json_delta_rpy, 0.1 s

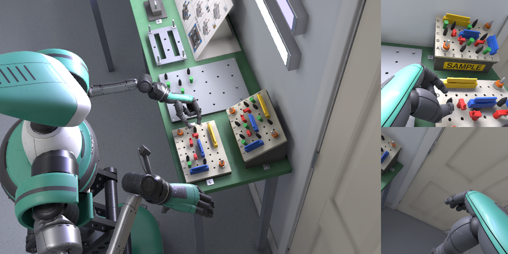R 350 -225 340, 0 0 -100, 100 0 0, 96, tips 15 -12 123, 21 106 124, 4 106 125, -13 107 122, -28 104 102. L 421 229 46, 24 -70 -67, -95 -30 -3, 9, tips 15 -31 125, 15 -66 126, 7 -43 71, -10 -41 63, -22 -40 57. Base. Camera 336 -831 1652, 4 55 -84, 99 -14 -4

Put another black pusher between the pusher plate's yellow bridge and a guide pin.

{"left": {"position": {"x": -1.5, "y": 16.1, "z": 1.8}, "rotation": {"roll": 3.6, "pitch": 0.8, "yaw": -3.9}, "grip": 0.10, "index": {"index_x": 0.3, "index_y": 1.9, "index_z": 0.1}}}
